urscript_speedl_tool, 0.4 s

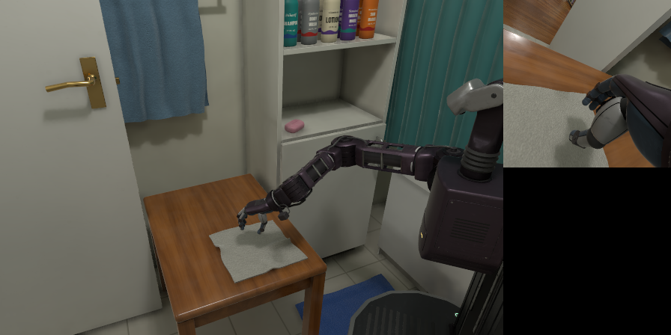R -15 711 876, -18 98 3, -95 -18 27, 41, tips 13 13 104, 18 66 105, 3 67 105, -10 67 103, -23 69 92. Camera 1299, -1 49 87, 100 2 0

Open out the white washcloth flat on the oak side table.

speedl(in_tool([-0.155, -0.026, 0.041, 0.20, -0.05, 0.83]), a=5)
rq_move(121)
set_thumb([0.000, -0.008, 0.000])
set_index([0.000, 0.005, 0.000])
set_middle([0.000, -0.003, 0.000])
set_ring([0.000, 0.000, 0.000])
set_little([0.000, 0.000, 0.000])
